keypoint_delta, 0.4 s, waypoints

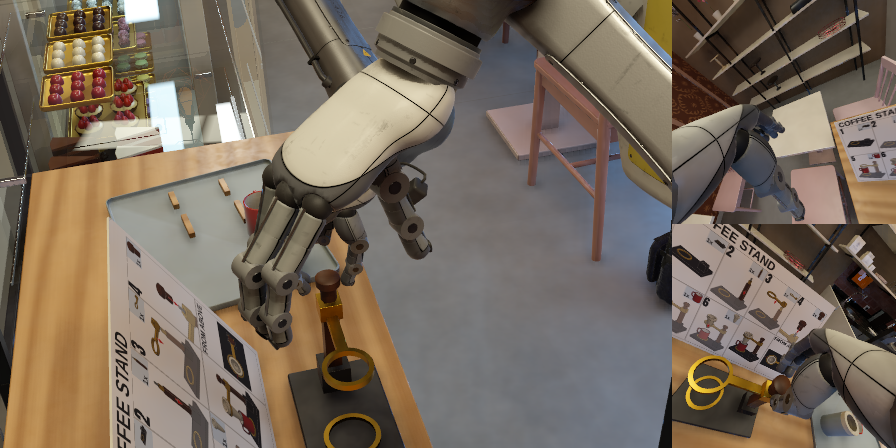R -60 707 882, 0 100 1, -100 0 -3, 35, tips 14 25 134, 25 76 135, 7 77 135, -11 43 71. L -24 393 496, 0 100 0, 83 0 56, 104, tips 9 10 133, 25 -112 135, 7 -113 135, -11 -113 131. Base. Camera 899, -4 58 81, 100 7 0

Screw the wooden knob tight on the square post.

R500498502486501525514501472t501504500i500496500m500496500r500500499 L499500501501500501501499501 B500500500
